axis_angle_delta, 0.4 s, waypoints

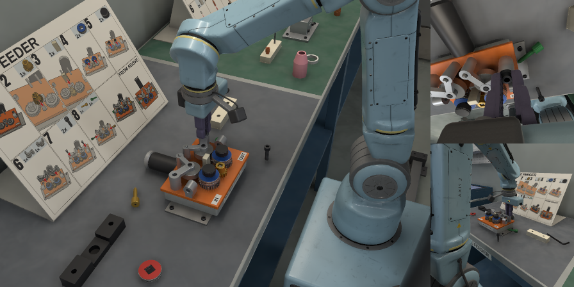R 406 119 85, 0 0 -100, -6 -100 0, 12. Camera 63 773 698, 33 -68 -66, -91 -41 -3

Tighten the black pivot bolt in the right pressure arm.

position: 0.1 -1.3 -0.2; rotation: -0.03 0.01 -1.00 37.2; gripper: 0.0
